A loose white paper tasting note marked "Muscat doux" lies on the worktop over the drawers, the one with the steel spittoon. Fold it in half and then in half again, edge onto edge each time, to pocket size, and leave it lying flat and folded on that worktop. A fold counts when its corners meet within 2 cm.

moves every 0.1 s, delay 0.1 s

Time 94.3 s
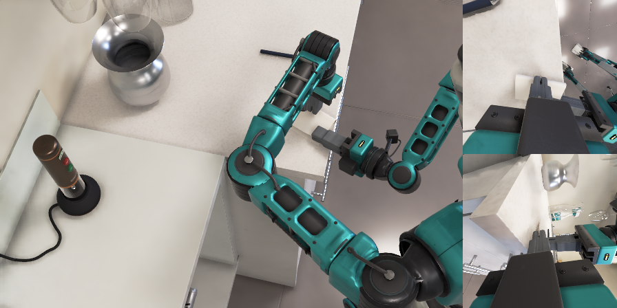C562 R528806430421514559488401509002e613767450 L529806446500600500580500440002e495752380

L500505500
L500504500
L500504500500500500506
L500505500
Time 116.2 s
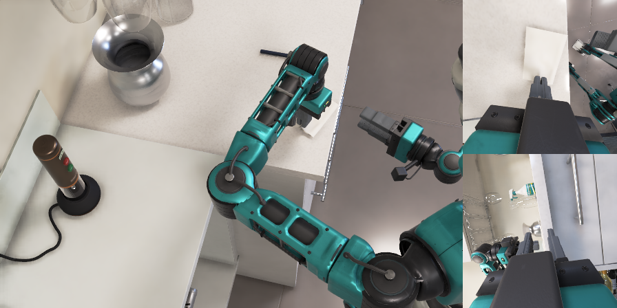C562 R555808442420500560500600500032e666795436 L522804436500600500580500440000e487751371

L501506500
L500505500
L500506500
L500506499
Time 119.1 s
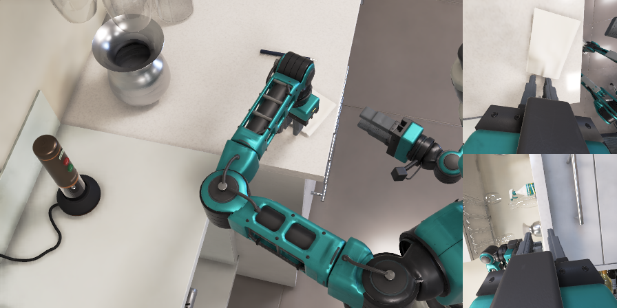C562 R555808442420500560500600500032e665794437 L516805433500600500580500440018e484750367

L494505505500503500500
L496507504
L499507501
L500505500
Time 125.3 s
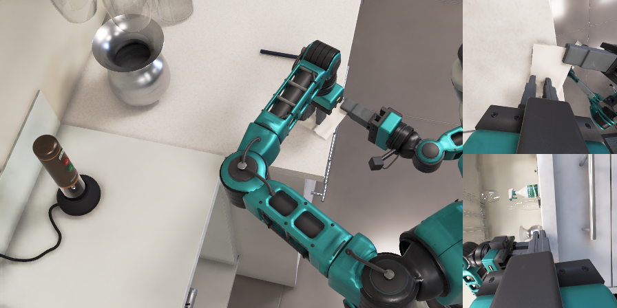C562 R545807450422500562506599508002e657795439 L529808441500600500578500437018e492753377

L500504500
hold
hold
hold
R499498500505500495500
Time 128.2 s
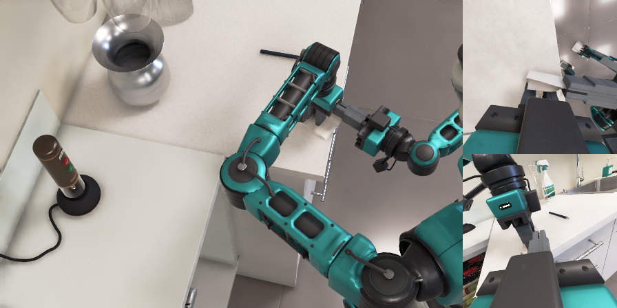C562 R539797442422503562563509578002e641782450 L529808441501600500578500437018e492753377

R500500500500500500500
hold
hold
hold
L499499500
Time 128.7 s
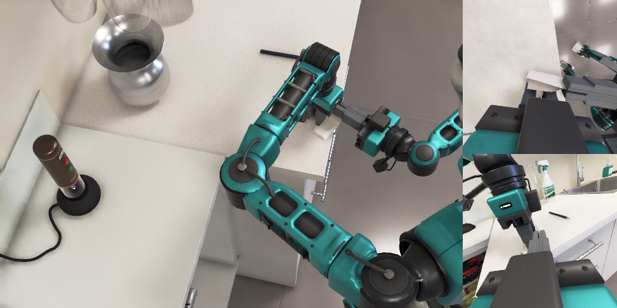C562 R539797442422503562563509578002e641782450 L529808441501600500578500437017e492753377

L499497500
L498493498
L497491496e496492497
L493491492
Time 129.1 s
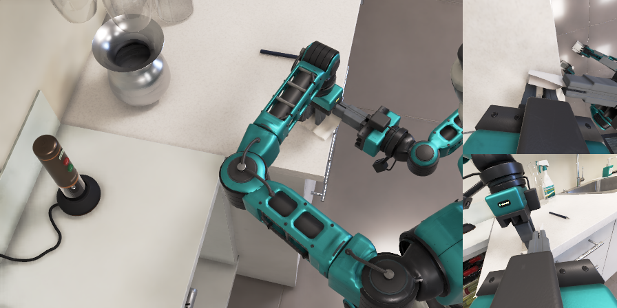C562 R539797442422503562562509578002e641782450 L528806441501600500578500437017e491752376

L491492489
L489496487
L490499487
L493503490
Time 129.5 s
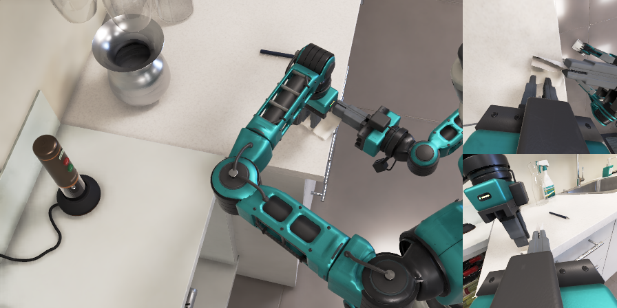C562 R539797442422503562562509578002e641782450 L525804436500600501578500437017e487751371

L496505494
L497504497
L499503499
hold
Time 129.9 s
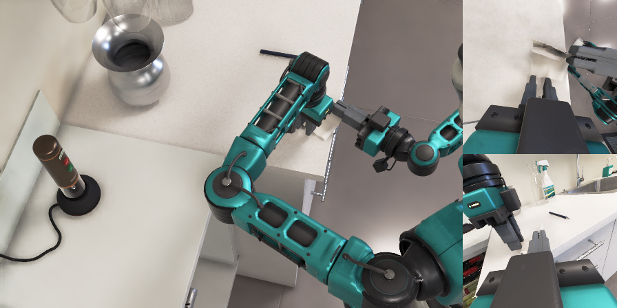C562 R539797442422503563563509578002e641782450 L523805433500600500578500437017e485751369

hold
hold
L499502499
L498505498
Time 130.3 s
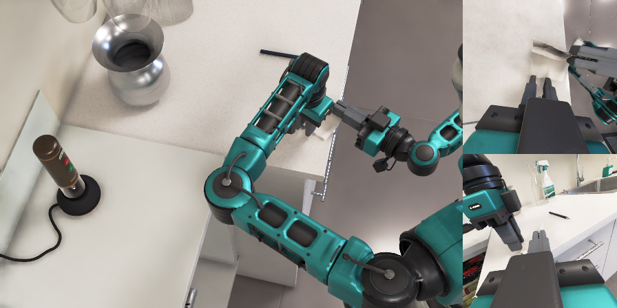C562 R539797442422503562563509578002e641782450 L523806433500600500578500437017e485752369

L499506498
L500505499
L500504500
L499504500
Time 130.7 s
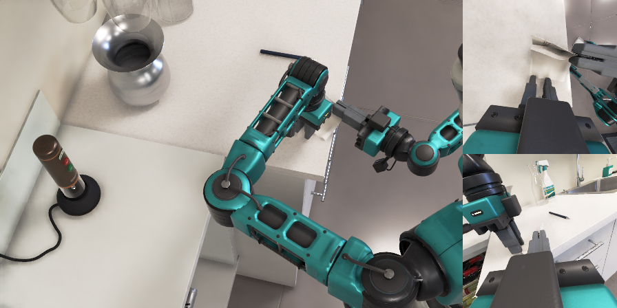C562 R539797442422503562562509578002e641782450 L523808432500600500578500437017e485753369

hold
hold
hold
R499500499505500495500
R498500498510500490500
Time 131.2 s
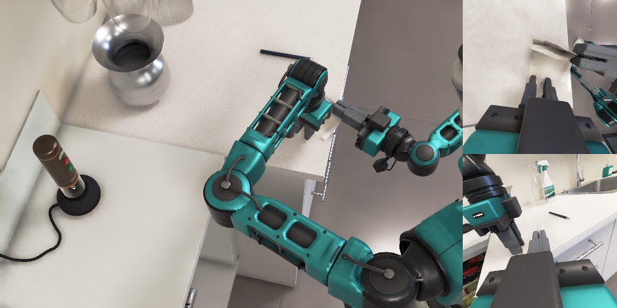C562 R539797442422503563563504578002e640781450 L523809432501600500578500437017e485753369

R497500497512499488500
R497500497513499488500
R497501497513499488500 L500501500
R497500497512499488500
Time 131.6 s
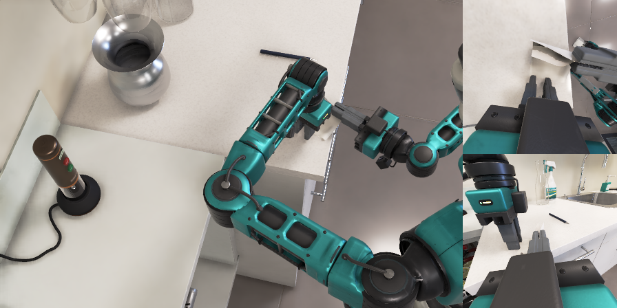C562 R538797441422504562560478577002e637779451 L523809432501600500578500437017e485753369

R497501497512499488500
R497501497512499488500e488491504
R497501497512499488500
R498501497512500488500
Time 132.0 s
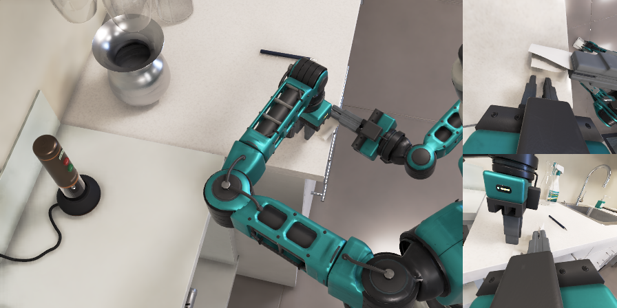C562 R537798439422506562553454571002e633775453 L523809432501600500578500437017e485753369

R498501497512499488500
R497502497511499488500
R497502497511499488500
R497501497512499488500
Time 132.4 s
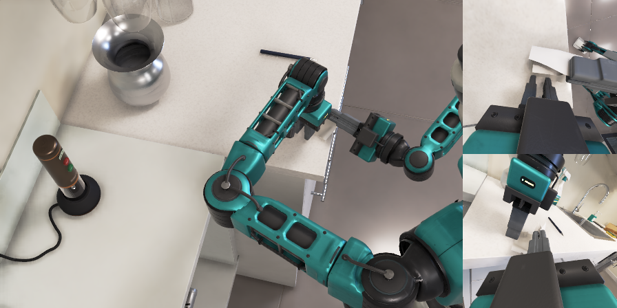C562 R536798438422508562544436563002e628773453 L523809432501600500578500437017e485753369

R497501497512499488500
R497502497512498487500
R497502496512498487500e496500499
R498503497512498488500
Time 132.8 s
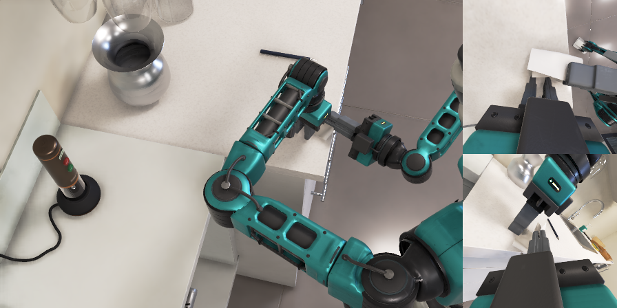C562 R535799436422510562529418549002e625771453 L523809432501600500578500437017e485753369

R498503497511498488500
R497503498512498488500
R497504497512498488500
R498504498511499488500
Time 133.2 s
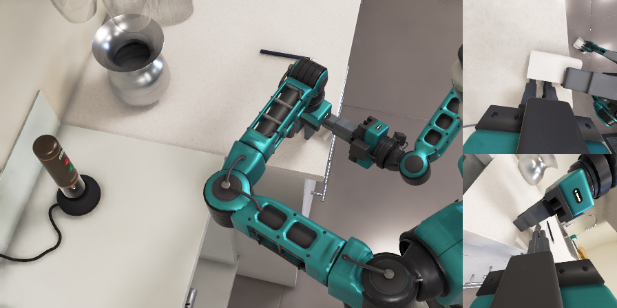C562 R533800435422512562512406533002e622768453 L523809432501600500578500437017e485753369

R497504498511498488500
R497506497511498488500
R496507496510498489500
R496507497508498491500
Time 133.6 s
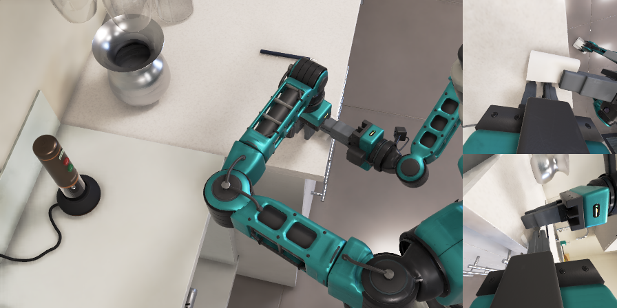C562 R532803434423514562495401516002e617766452 L523809432501600500578500437017e485753369

R498504498505499495500
hold
hold
R498501499
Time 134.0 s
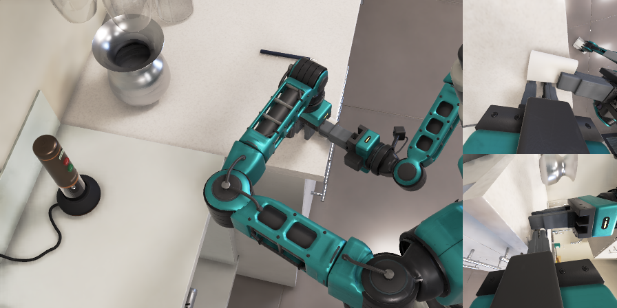C562 R532804433423515562488401509002e616765452 L523809432501600500578500437017e485753369

R497502498
R498502497
R499503498
R499504498
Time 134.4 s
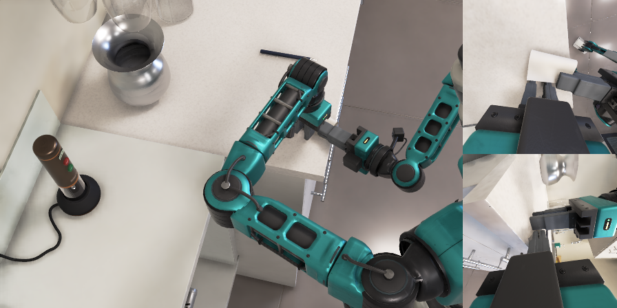C562 R531804433423515562489401509002e615766451 L522809432500600500578500437017e485753369

R500504498
hold
R500502499
hold
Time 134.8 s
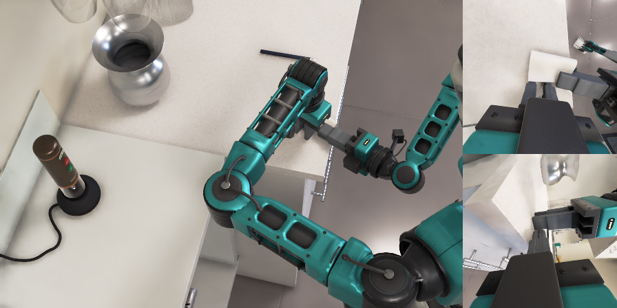C562 R531806432423514562489401509002e615767451 L522809432500600500578500437017e485753369

hold
R499501500
hold
L500499500
L500497499
L498495498
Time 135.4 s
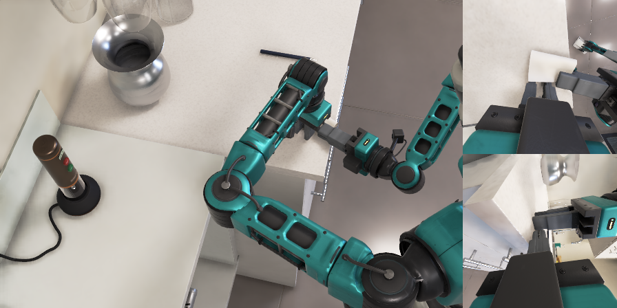C562 R531806432423514562489401509002e615767451 L522808432500600500578500437017e485753368

L496495496
R500502500 L495493495
L496489496500500500497
L498485500
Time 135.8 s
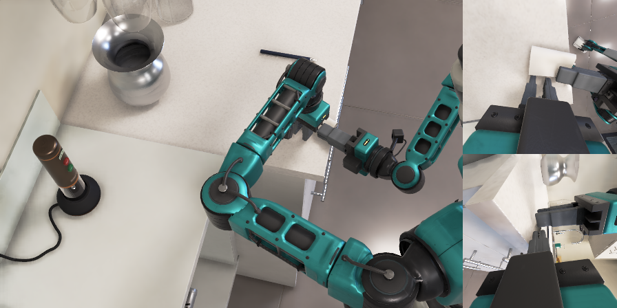C562 R531806432423514562489401509002e615767451 L521805430500600500578500437017e483751366

L502484505499500500492
L508485512e509490513
L512488517e513491517
L514493520e515494518
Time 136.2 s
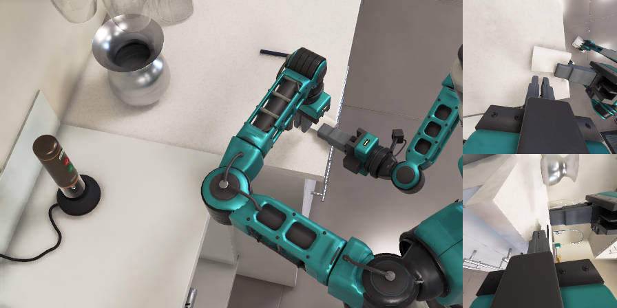C562 R531806432423514562489401509002e615767451 L524798435500600500578499437009e487748371

L515499521500500500491
L515504520
L513506517
L509507511
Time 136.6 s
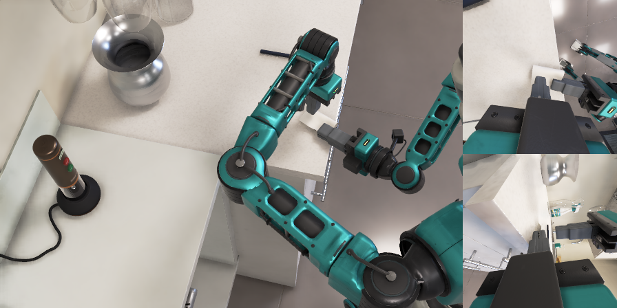C562 R531806432423514562489401509002e615767451 L529799444500600499578499437000e494748380

L505507506501500500500
L501505503
L500503501
hold
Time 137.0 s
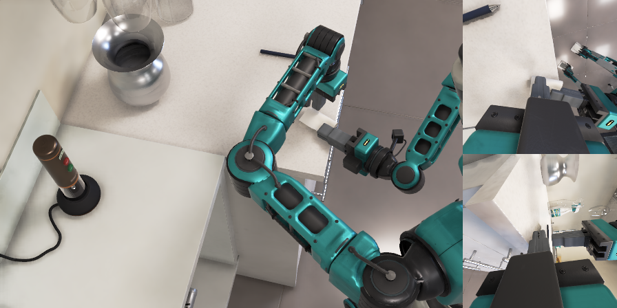C562 R531806432423514562489401509002e615767451 L531801445500600500578500437000e495749381

L500501500
hold
hold
L498503500
L497507500
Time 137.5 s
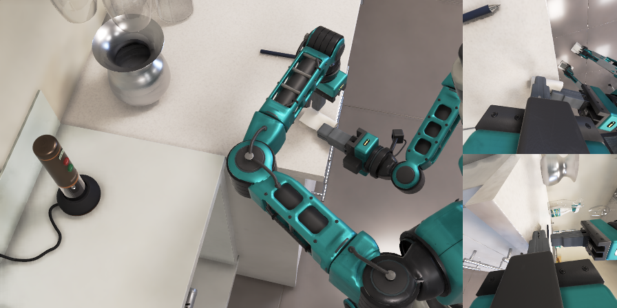C562 R531806432423514562489401509002e615767451 L530802445500600500578500437000e495749381

L498508500
L499508500
L499507499
L500506499
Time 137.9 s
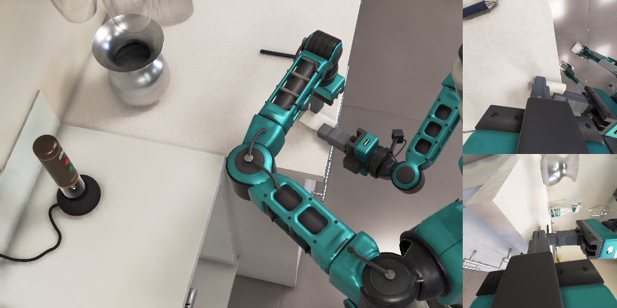C562 R531806432423514562489401509002e615767451 L530805445500600500578500437000e495751380

L500505500
L500505500
L500505500
L500505500
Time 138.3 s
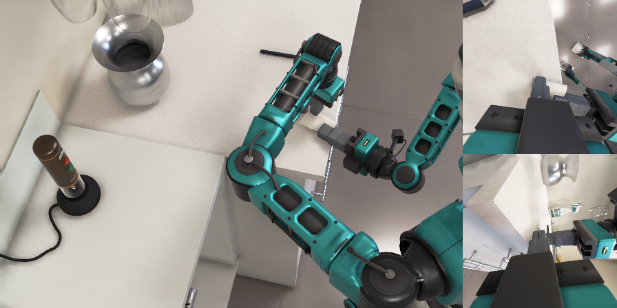C562 R531806432423514562489401509002e615767451 L530807445500600500578500437000e495752380

L500505500
L500506500
L501505500
L501504500
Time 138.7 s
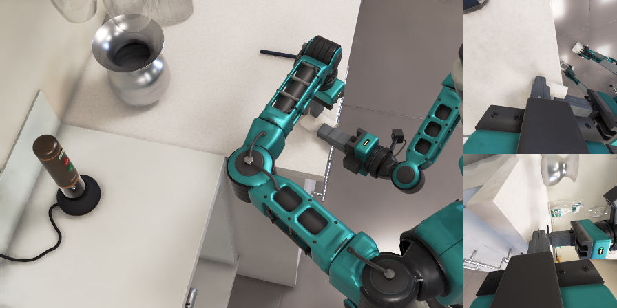C562 R531806432423514562489401509002e615767451 L530808445500600500578500437000e495753380

hold
L500504500
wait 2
R500500501
R501498501500500499515
R501497501500500500507
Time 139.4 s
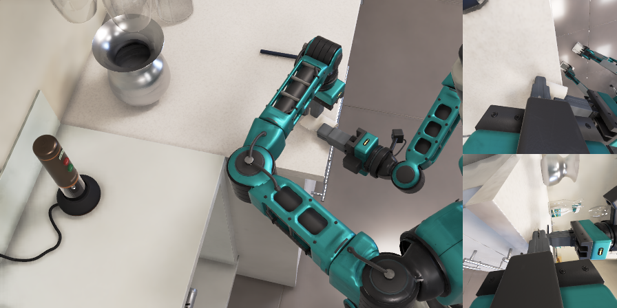C562 R531805432423515562488401509005e615766451 L530808445500600500578500437000e495753380

hold
R501502500
hold
R502499498
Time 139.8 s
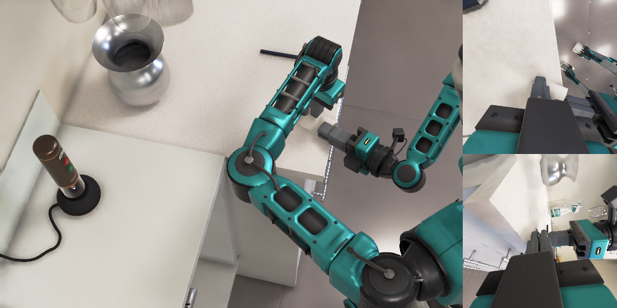C562 R531805432423515562489401509008e615766451 L530808445500600500578500437000e495753380

R504499496
R507500495
R509500494e499500500
R510500492
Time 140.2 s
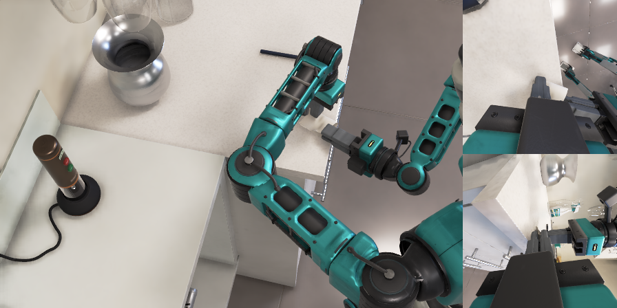C562 R535804429423515562489401509008e615766451 L530808445500600500578500437000e495753380

R511499490
R515499488
R517499487e506509499
R511500492e506509499
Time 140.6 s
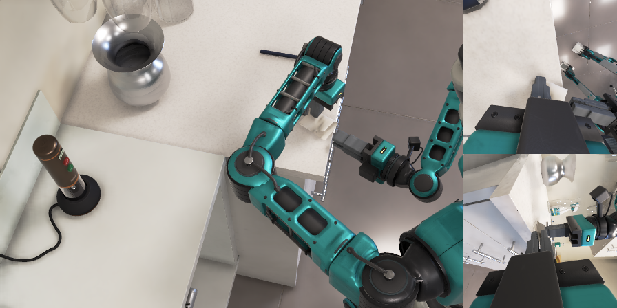C562 R542804424423515562488401509008e617769451 L530808445500600500578500437000e495753380

hold
R500500500
hold
hold
L496503502
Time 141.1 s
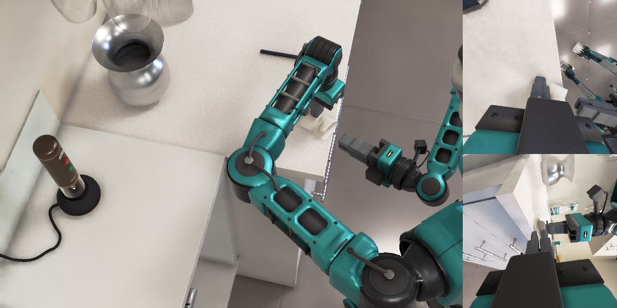C562 R542804424423515562489401509008e617770451 L530808445500600500578500437000e495753380

L492503503
L490503503
L489502503
L489502503
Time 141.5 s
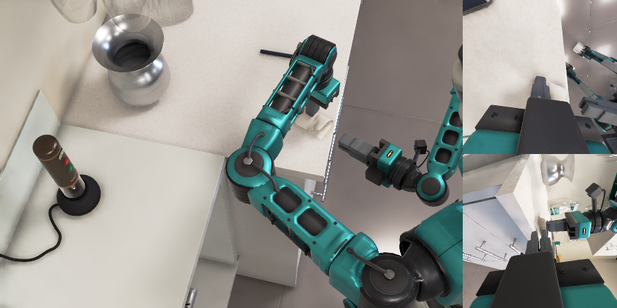C562 R542804424423515562489401509008e617770451 L527808446500600500578500437000e494753380

L489502503
L489502503e498496499
L490502503
L490502503
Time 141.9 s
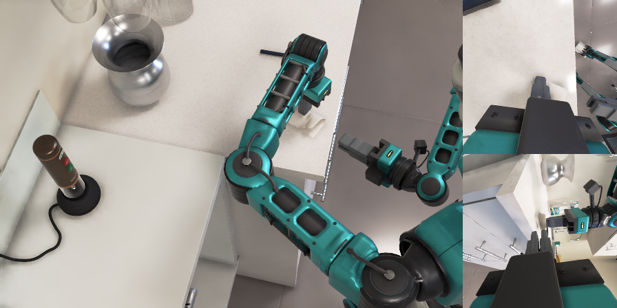C562 R542804424423515562489401509008e617770451 L523808447500600500578500437000e494752379

L489502503
L489502503
L489502503
L489502503
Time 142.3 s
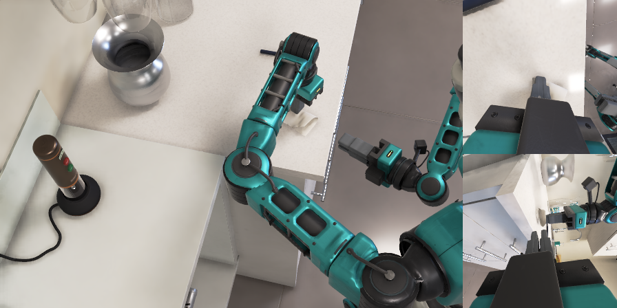C562 R542804424423515562489401509008e617770451 L518808448500600500578500437000e493752379

L489502503
L489503503
L490503503
L493503502
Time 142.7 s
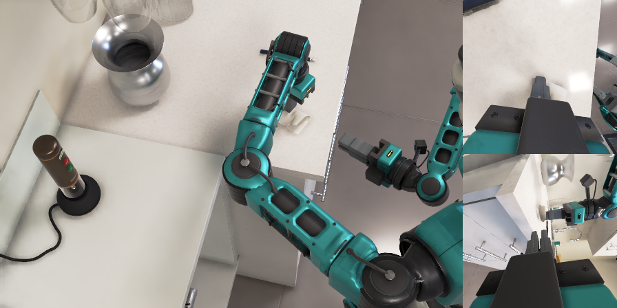C562 R542804424423515562489401509008e617770451 L514808449500600500578500437000e493752379

hold
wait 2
L499499500
L499495499
L500492499
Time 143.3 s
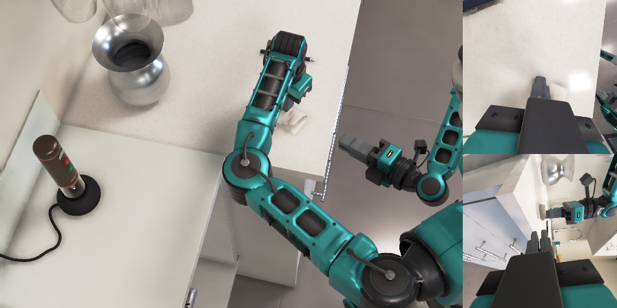C562 R542804424423515562489401509008e617770451 L513808449500600500578500437000e493751378

L501489499
L503488497
L505489495
L507492494
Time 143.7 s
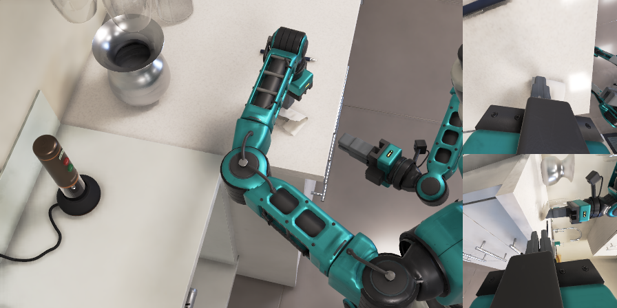C562 R542804424423515562489401509008e617770451 L514803448500600500578500437000e492749378

L507495495
L505499496
L503501498
hold
